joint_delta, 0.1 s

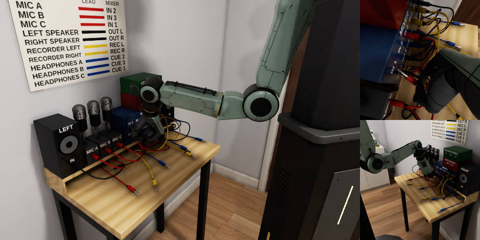R joints -61 3 95 -17 -86 131, 370 406 93, 9 60 -80, 46 -74 -50, 0, tips 22 45 129, 25 64 131, 8 54 75, -14 52 67. Torso joints 789. Base. Camera -464 469 539, 88 -25 -39, -27 -96 2

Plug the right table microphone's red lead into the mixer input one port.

R503506492501502498500t501506497i501495497m500500500r500500500 B500500500
